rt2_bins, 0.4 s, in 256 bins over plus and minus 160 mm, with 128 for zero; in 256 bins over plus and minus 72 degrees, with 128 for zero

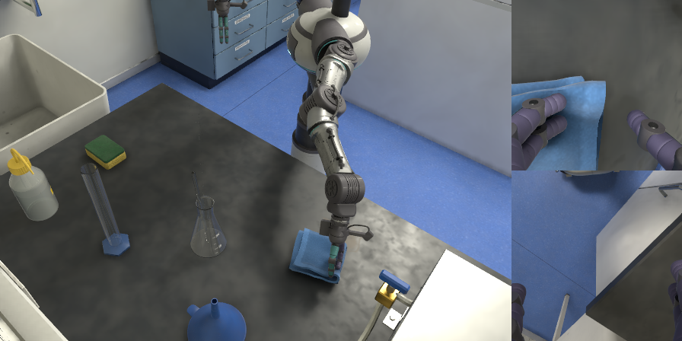R 325 11 198, 0 0 -100, 0 100 0, 83, tips 0 -50 96, 8 49 97, -8 49 97. L 133 724 41, 14 58 -80, 42 70 58, 36, tips 0 24 96, 8 -24 96, -8 -23 97. Camera 365 1175 826, -9 -69 -72, -99 10 3

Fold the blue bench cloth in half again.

0 128 128 128 128 128 128 0 128 128 128 128 128 128 128 128 128 124 125 155 126 129 128 45 128 138 128 128 119 128 128 119 128
